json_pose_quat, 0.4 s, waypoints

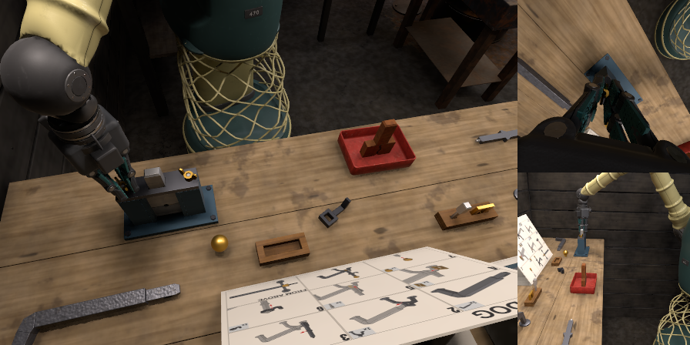R 695 -490 145, 0 1 -100, -35 94 0, 12. Base. Camera 1058 -406 629, -48 25 -84, 43 90 1
{"arm": {"position": [0.695, -0.490, 0.145], "rotation": [0.001, -0.176, 0.984, 0.002], "gripper": 0.012}, "base": [0.000, 0.000, 0.000]}

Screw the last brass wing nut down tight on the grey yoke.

{"arm": {"position": [0.695, -0.491, 0.147], "rotation": [0.000, -0.206, 0.979, -0.002], "gripper": 0.026}}
